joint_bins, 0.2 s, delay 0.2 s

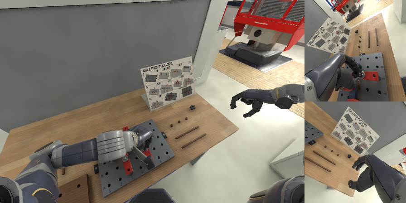R joints 76 61 -43 98 75 -101 -21, 434 -398 1093, 0 1 -100, 90 44 0, 41, tips 15 19 124, 24 74 125, 7 75 126, -10 40 66, -21 39 60. L joints 38 51 -90 136 30 -95 49, 321 31 987, 0 0 -100, -84 54 0, 25, tips 14 -25 124, 24 -64 125, 6 -67 125, -10 -43 56, -22 -42 51. Torso joints 618. Base. Head 0 46. Camera 114 -1 1481, 70 0 -72, 0 -100 0

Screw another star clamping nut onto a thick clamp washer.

128 128 128 128 128 128 128 108 128 128 128 128 128 128 128 128 128 128 128 128 128 128 128 132 126 123 127 124 133 127 28 128 128 128 128 128 128 128 128 128 128 128 128 128 128 128 128 128 128 128 128 128
